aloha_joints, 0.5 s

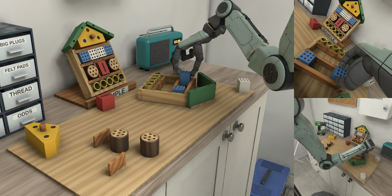R joints 32 12 104 34 -93 -44, 568 -150 87, 1 9 -100, 93 38 5, 32, tips 19 30 148, 30 81 150, 8 82 150, -13 51 67. Torso joints 776. Base. Camera -58 805 469, 60 -69 -40, -76 -65 0
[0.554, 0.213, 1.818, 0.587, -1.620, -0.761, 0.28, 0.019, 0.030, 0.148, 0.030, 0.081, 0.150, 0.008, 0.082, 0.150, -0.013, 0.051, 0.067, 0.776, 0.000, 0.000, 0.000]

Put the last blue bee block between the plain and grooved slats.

[0.555, 0.202, 1.795, 0.586, -1.591, -0.781, 0.16, 0.021, 0.053, 0.143, 0.029, 0.068, 0.147, 0.008, 0.072, 0.147, -0.013, 0.051, 0.067, 0.776, 0.000, 0.000, 0.000]
